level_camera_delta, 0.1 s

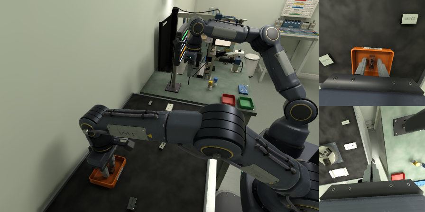R 162 404 802, 0 100 0, 39 0 92, 4. L -159 550 359, 0 100 0, -28 0 -96, 32. Base. Camera 1530, 2 60 80, 100 -3 0

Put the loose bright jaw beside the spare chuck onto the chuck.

R500500500500500500496 L502481502500500500500 B500500500
